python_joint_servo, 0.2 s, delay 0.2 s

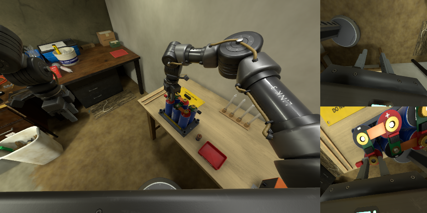R joints 101 0 -117 63 -71 22 35, 616 -73 188, 0 0 -100, -88 -48 0, 27. L joints 133 55 -125 129 -77 20 -88, 404 371 297, 0 0 -100, 92 38 0, 37. Torso joints 802. Base. Camera 127 -1 674, 65 -1 -76, -1 -100 0
right.servo_j([1.767, 0.002, -2.036, 1.105, -1.237, 0.384, 0.617])
right.gripper.move(0.027)
left.servo_j([2.325, 0.956, -2.175, 2.253, -1.349, 0.344, -1.543])
left.gripper.move(0.037)
torso.move(0.802)
base.move(0.000, 0.000, 0.000)

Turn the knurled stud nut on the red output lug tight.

right.servo_j([1.754, 0.004, -2.008, 1.091, -1.264, 0.364, 1.279])
right.gripper.move(0.000)
left.servo_j([2.324, 0.955, -2.174, 2.253, -1.348, 0.344, -1.543])
